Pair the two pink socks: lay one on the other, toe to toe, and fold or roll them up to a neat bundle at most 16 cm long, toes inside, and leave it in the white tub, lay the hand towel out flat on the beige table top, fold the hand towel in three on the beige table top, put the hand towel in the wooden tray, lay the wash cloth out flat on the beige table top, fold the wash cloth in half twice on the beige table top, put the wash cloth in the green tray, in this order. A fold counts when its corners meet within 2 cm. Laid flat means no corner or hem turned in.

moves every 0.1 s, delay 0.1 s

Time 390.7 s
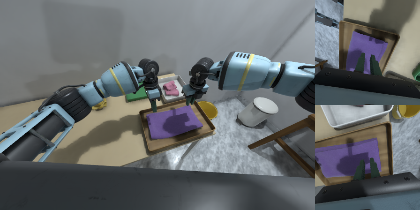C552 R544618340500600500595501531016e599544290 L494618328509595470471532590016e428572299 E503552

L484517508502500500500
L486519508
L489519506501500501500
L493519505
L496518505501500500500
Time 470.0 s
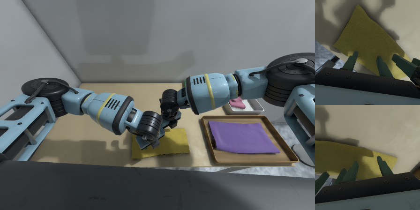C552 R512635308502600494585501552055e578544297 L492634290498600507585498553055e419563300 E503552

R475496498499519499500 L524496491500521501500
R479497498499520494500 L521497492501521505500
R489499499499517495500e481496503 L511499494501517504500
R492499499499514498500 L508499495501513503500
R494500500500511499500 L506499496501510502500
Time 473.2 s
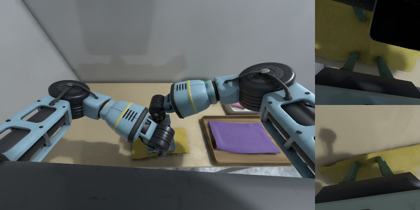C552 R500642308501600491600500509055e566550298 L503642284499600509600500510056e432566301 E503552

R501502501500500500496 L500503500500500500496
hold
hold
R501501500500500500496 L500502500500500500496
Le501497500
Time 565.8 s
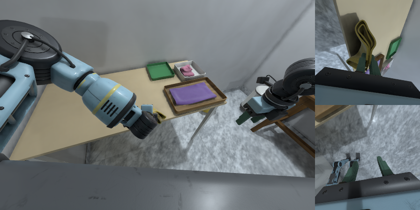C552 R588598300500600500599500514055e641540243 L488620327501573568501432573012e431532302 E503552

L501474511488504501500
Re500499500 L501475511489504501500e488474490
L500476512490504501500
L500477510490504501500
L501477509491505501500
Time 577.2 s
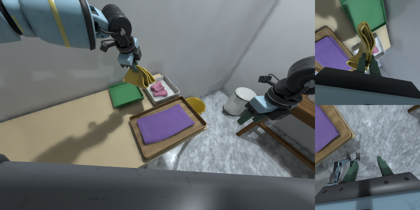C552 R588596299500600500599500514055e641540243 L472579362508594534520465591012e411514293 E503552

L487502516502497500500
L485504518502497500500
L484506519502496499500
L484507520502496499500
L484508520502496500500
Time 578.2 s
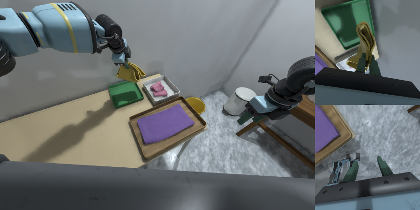C552 R588596299500600500599500514055e641540243 L455587384503591542506458590012e412525297 E503552

L486514517503496500500
L488515516502496500500
L490515515502497500500
L492515514503497499500
L492515512503497500500
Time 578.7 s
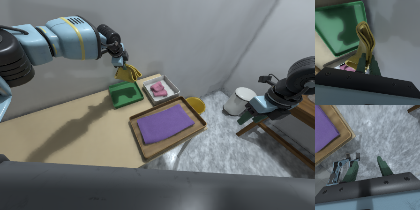C552 R588596299500600500599500514055e641540242 L449595392500589545501455589012e414531299 E503552

L492515510502498500500
L493513509502498500500
L494511508
L495509506501498500500
L496507504
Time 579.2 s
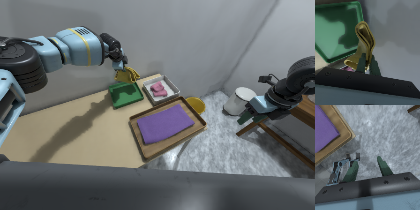C552 R588596299500600500599500514055e641540242 L445602397499588548497452588012e417538301 E503552

L498504502501499500500
hold
hold
hold
hold
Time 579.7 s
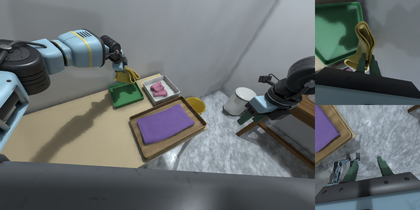C552 R588596299500600500599500514055e641540243 L444604398498587549496451587012e417539301 E503552

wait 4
L500500499
L501501497
L502503495501500500500
L503505493e495493498
L504506490501499499500
L505507488502499499500
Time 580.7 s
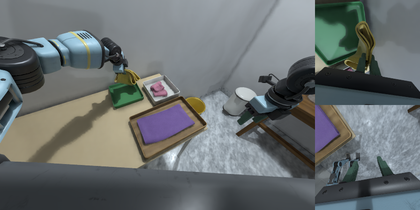C552 R588596299500600500599500514055e641539242 L445605395498587549496451587012e416537300 E503552

L505509487502500500500
L505511486e490500496
L505512485501500500500
L504513485502501500500e488503497
L503513485502501500500
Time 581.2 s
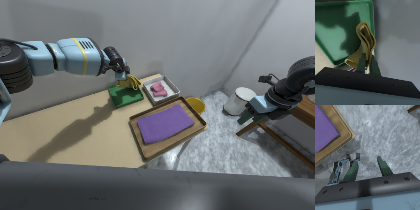C552 R588596299500600500599500514055e641540242 L448611386498585552497448585012e409536298 E503552

L502512486501501500500
L501509488502502500500e490505496
L501511488501502500500e488510496
L500509491501502499500
L499511492
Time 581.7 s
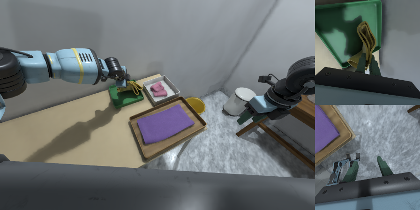C552 R588596299500600500599500514055e641540242 L449618379500584554500446584012e404539297 E503552

L500502497501501500500
L500503497
hold
hold
hold
hold
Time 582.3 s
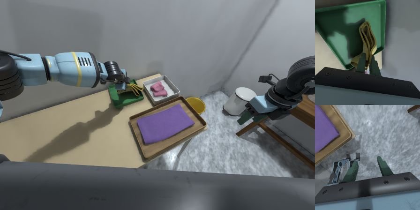C552 R588596299500600500599500514055e641540242 L449619378501584554500446584012e403539296 E503552

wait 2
L500501499501501500500
L499502498
L497503496501501500500
L497504495500502500500
L496505493500503500500
L496507492501503500500
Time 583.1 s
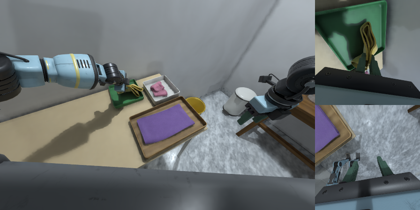C552 R588596299500600500599500514055e641540242 L448620377502584555502445584012e401540295 E503552

L495509490501504500500
L494510490501504500500
L493510491501505500500
L493510491501505500500e487509493
L492510492500505500500e485513492
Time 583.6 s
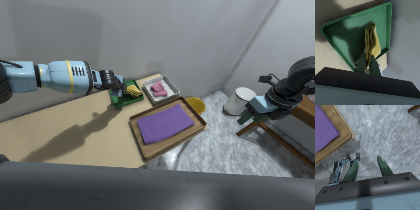C552 R588596299500600500599500514055e641540242 L445625372506583556509444582012e396542293 E503552

L491511493500504500500
L491513494501504500500
L491511496502504500500
L491512495501504500500
L493511495500504500500
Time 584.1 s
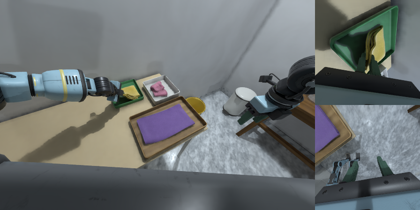C552 R588596299500600500599500514055e641539242 L440631368510582556515443581012e389547289 E503552

L494509497500503500500
L495508498501502500500
L496506499
L499503500500501500500
L500501501
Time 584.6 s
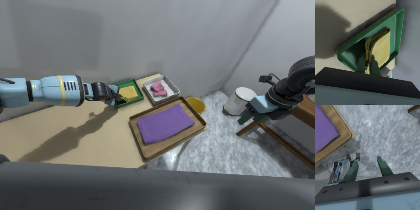C552 R588596299500600500599500514055e641539242 L437636366513582556519442579012e387549287 E503552

hold
hold
L500501500
L500502501501500500500
L501504502
L500505503502500499500
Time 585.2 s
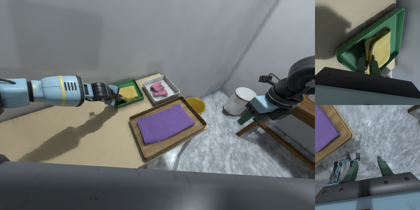C552 R588596299500600500599500514055e641540242 L437637367513581557519442579012e387550287 E503552

L500504505
L498503506502500500500
L498501507502500500500
L498501507
L499501506501501500500
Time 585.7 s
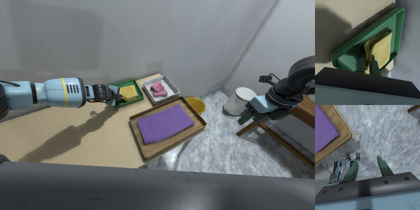C552 R588596299500600500599500514055e641539242 L437638369514579559518439577012e387552287 E503552

L499502504
L499501502500500500500
hold
L500501501
hold
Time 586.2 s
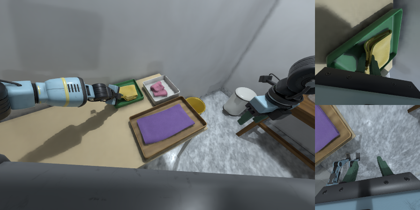C552 R588596299500600500599500514055e641539242 L437638371515579560519438577012e388553288 E503552

L500501500500500500506
L500500501
L500499503500500500514
L501497504
L501497503500500500508
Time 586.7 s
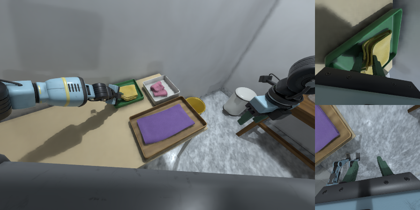C552 R588596299500600500599500514055e641539242 L437638372515579560518438577026e389553288 E503552

L501497503
L501498503
L501499502
hold
L499500499
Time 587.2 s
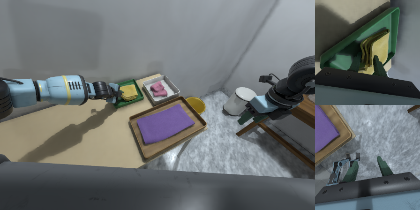C552 R588596299500600500599500514055e641539242 L437637373515579560518438577034e390552289 E503552

L499499497
L499499495
L498498494
L497498492
L497497491
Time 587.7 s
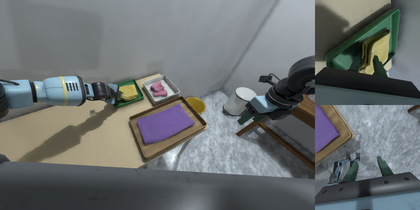C552 R588596299500600500599500514055e641539242 L436636370515579560519438577034e387551287 E503552

L497495490
L497491489e492492493
L498486490
L499484492500500500506
L498488492
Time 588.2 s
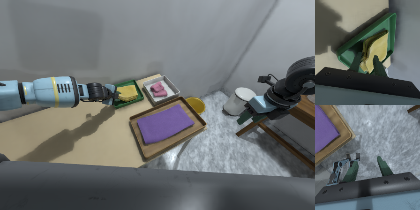C552 R588597300500600500599500514055e641540243 L435632366515579560518438576035e383550284 E503552

L499486495499500500508
L499488495498500500500
L499489495497500501506
L499490496496500501500
L499492496496500501504
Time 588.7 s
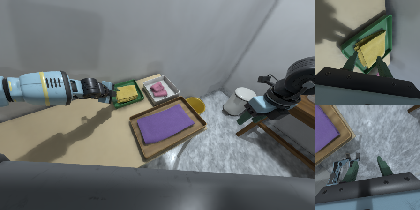C552 R588597300500600500599500514055e641540243 L434625363514581557519441578054e380545282 E503552

L500494497497500501500
L500495498498500501500
L500497499498500500500
L500498500
L500499501499500500500
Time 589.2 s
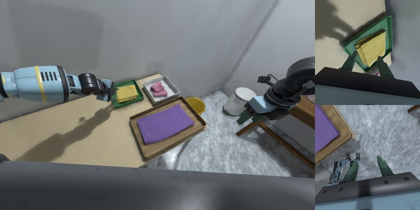C552 R588597300500600500599500514055e641540243 L434623362513584553519445581058e380542282 E503552

hold
hold
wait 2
L501501500500501501500
L503502501499503502500
L504502501498505502500
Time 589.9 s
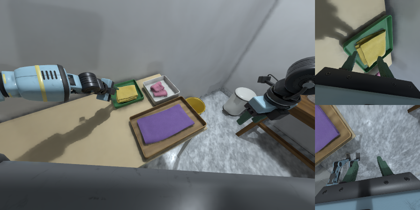C552 R588597300500600500599500514055e641540243 L435623362513584552522446582058e381541283 E503552

L504502501497506503500
L504503501496507503504
L505503501495508504500
L506503501495510504500
L507504502495511505500
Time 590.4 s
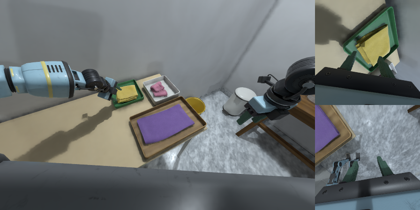C552 R588597300500600500599500514055e641540243 L437624363515589543537455581062e385540286 E503552

L507506502494512505503
L507506502494512506500
L508505502494513506500
L509505502493514506500
L507506502493514507504
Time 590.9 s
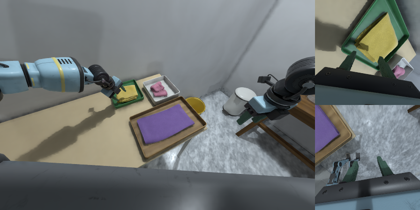C552 R588597300500600500599500514055e641540243 L442627364513595529560469574065e393542292 E503552

L507506502493514507500
L507506501493514506500
L507505501494513506500
L507504501494513506503
L507504502494513506500
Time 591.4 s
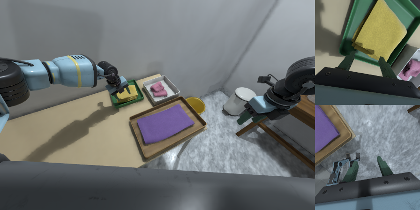C552 R588597300500600500599500514055e641540243 L445630365507599513580486558072e404546297 E503552

L506504502494512506500
L506504502494511505500
L505504502495510504500
L504503501496509504500
L503503500496508504504
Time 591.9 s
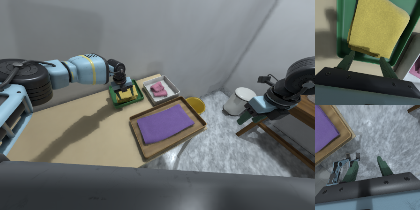C552 R588597300500600500599500514055e641540243 L448632365501600503591498542072e413549300 E503552

L503502501497506503500
L503502501498505503500
L501501500499503502500
L500501500499502501500
hold
